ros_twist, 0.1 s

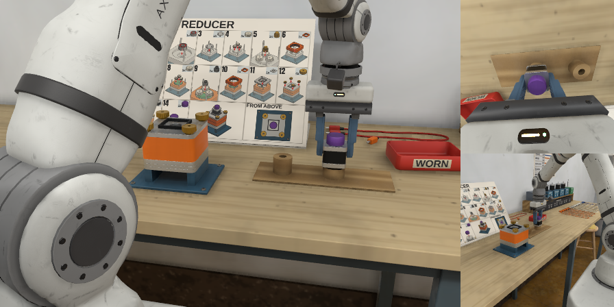R 555 -236 57, 0 0 -100, 0 100 0, 42. Base. Camera -222 -220 334, 91 21 -35, 22 -97 -1

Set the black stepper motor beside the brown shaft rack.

twist: {linear: {x: -0.003, y: 0.010, z: -0.014}, angular: {x: 0.00, y: 0.00, z: 0.00}}
gripper: {position: 0.037}
cmd_vel: {linear: {x: 0.000, y: 0.000}, angular: {z: 0.00}}
